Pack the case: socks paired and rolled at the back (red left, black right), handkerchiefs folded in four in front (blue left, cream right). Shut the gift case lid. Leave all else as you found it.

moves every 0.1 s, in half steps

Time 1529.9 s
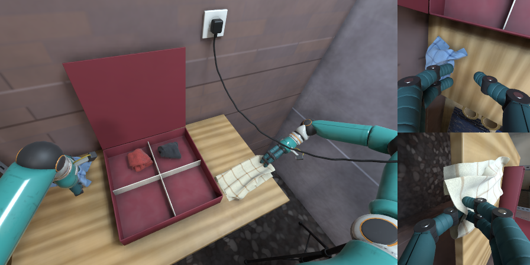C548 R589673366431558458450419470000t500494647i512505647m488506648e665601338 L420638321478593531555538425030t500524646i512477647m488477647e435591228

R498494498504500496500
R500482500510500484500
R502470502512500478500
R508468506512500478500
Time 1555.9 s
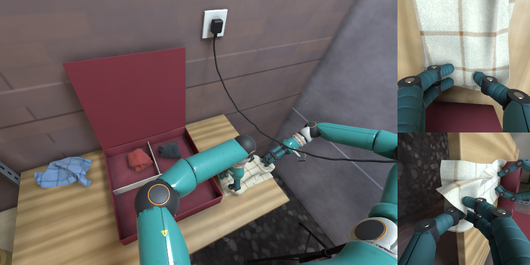C548 R590672367427557462450418474000t500495647i512506648m488504647e669603334 L544671342499600503545503411028t500523645i512478647m488477647e488603292

Lm500500501
hold
Lt500503502
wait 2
R498498500502500494500t500513494i500489495m500491496
R496496498504500490500t500507496i500493496m500495497
R496492498504500492500t500494498i500505498m500507499
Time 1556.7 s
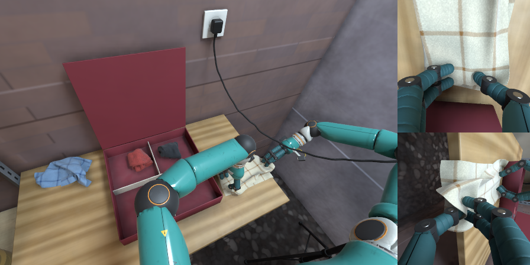C548 R590672366429560463447420472000t500494647i512506648m488505647e669601334 L544671342499600503545503411028t500523646i512478647m488477647e488603292

R498492500504500494500t500498498i500500498m500501499 Lt500503501
R510494506504500494500t500490499i500509499m500510500
R526496511502500496500t500495500i500505500m500505500
R538498517500500496500t500489500i500512500m500512500
